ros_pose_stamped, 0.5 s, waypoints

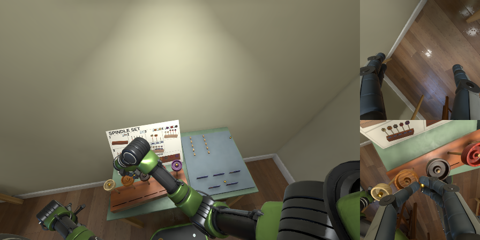R 390 170 1045, 0 -1 -100, -18 -98 1, 0, tips 0 -9 146, 12 7 146, -12 9 147. L 322 559 740, 30 29 -91, -71 -57 -42, 126, tips 0 75 145, 12 -74 147, -12 -74 147. Base. Head -9 49. Camera 110 -9 1716, 65 -10 -75, -15 -99 0
right_pose: {position: {x: 0.3897, y: 0.1704, z: 1.0453}, orientation: {x: 0.996, y: -0.089, z: -0.002, w: 0.004}}
right_gripper: {position: 0.0000}
right_thumb: {thumb_x: 0.0000, thumb_y: -0.0090, thumb_z: 0.1455}
right_index: {index_x: 0.0115, index_y: 0.0072, index_z: 0.1464}
right_middle: {middle_x: -0.0115, middle_y: 0.0091, middle_z: 0.1467}
left_pose: {position: {x: 0.3220, y: 0.5585, z: 0.7403}, orientation: {x: -0.883, y: 0.417, z: -0.075, w: 0.200}}
left_gripper: {position: 0.1261}
left_thumb: {thumb_x: 0.0000, thumb_y: 0.0752, thumb_z: 0.1454}
left_index: {index_x: 0.0115, index_y: -0.0741, index_z: 0.1465}
left_middle: {middle_x: -0.0115, middle_y: -0.0741, middle_z: 0.1465}
base: {forward: 0.0000, left: 0.0000, turn_left: 0.000}
head: {pan: -0.152, tilt: 0.850}

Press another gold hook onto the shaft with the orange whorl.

right_pose: {position: {x: 0.3811, y: 0.1911, z: 1.0407}, orientation: {x: 0.997, y: -0.082, z: -0.002, w: 0.000}}
right_thumb: {thumb_x: 0.0000, thumb_y: -0.0065, thumb_z: 0.1440}
right_index: {index_x: 0.0115, index_y: 0.0059, index_z: 0.1459}
right_middle: {middle_x: -0.0115, middle_y: 0.0050, middle_z: 0.1452}
left_pose: {position: {x: 0.3221, y: 0.5582, z: 0.7406}, orientation: {x: -0.883, y: 0.417, z: -0.075, w: 0.200}}
